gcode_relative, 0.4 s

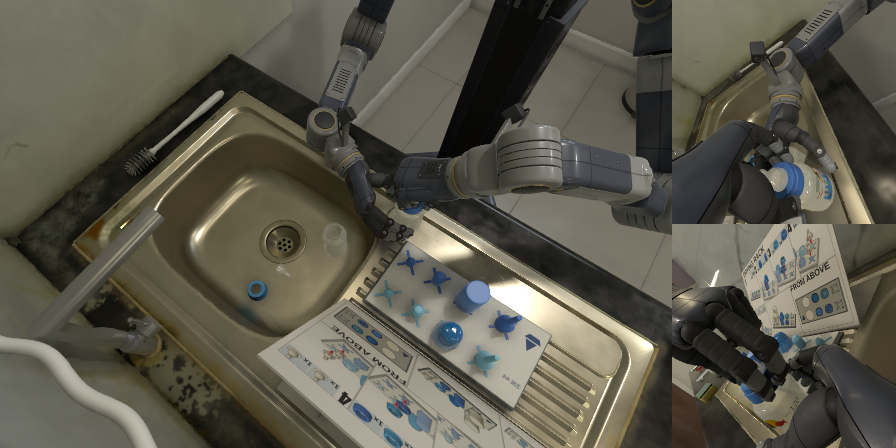R 443 82 218, -42 89 -21, 90 43 1, 78, tips 15 0 124, 21 94 126, 4 93 125, -13 94 122, -28 95 107. L 442 81 260, 0 0 -100, -26 96 0, 34, tips 12 -22 124, 24 -70 125, 6 -73 125, -10 -43 56, -22 -42 51. Base. Camera 748 197 835, -28 -30 -91, -66 75 -4

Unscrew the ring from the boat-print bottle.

T1 G91 G1 X0.4 Y0.0 Z11.9 A5.0 B1.9 C0.1 S78.2
T2 G91 G1 X-0.8 Y-0.1 Z20.0 A0.0 B0.1 C-7.6 S19.4
T2 M100 (thumb) -0.5 6.0 4.0
T2 M100 (index) 0.0 -2.9 2.0
T2 M100 (middle) -0.1 -2.0 2.0
